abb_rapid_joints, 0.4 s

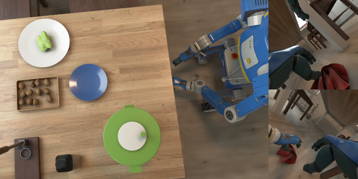R joints -14 13 -25 120 2 -50 5, 442 -89 235, 24 9 -97, 91 33 26, 62, tips 15 8 124, 21 85 125, 4 86 125. L joints 20 20 -73 69 -71 -44 119, 515 9 99, 57 -17 -80, -77 24 -60, 37, tips 15 -21 124, 21 -72 125, 4 -73 125. Torso joints 94. Base. Camera 808 470 2160, -2 -21 -98, -99 11 0
T_ROB_R: MoveAbsJ [-14.5,12.8,-24.8,119.7,1.5,-49.6,5.5], vmax, fine, tool0;
T_ROB_R: g_MoveTo 61.9;
T_ROB_R: Set_thumb [15.2,8.5,124.3];
T_ROB_R: Set_index [21.2,85.0,125.4];
T_ROB_R: Set_middle [4.1,85.8,124.8];
T_ROB_L: MoveAbsJ [19.7,20.3,-72.6,69.1,-71.5,-43.6,119.5], vmax, fine, tool0;
T_ROB_L: g_MoveTo 37.1;
T_ROB_L: Set_thumb [15.0,-20.5,124.4];
T_ROB_L: Set_index [21.0,-72.3,125.4];
T_ROB_L: Set_middle [4.1,-72.8,125.1];
Set_torso [93.9];
Set_base [0.0,0.0,0.0];

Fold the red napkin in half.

T_ROB_R: MoveAbsJ [-14.5,12.8,-24.8,119.7,1.6,-49.6,5.5], vmax, fine, tool0;
T_ROB_R: Set_thumb [15.2,8.2,124.3];
T_ROB_R: Set_index [21.1,84.5,125.3];
T_ROB_R: Set_middle [4.2,85.9,124.8];
T_ROB_L: MoveAbsJ [23.0,13.0,-73.7,55.7,-75.9,-42.5,127.6], vmax, fine, tool0;
T_ROB_L: g_MoveTo 21.6;
T_ROB_L: Set_thumb [16.3,-33.2,122.1];
T_ROB_L: Set_index [21.0,-63.7,124.2];
T_ROB_L: Set_middle [4.1,-67.6,123.9];
Set_base [0.0,-0.1,0.0];
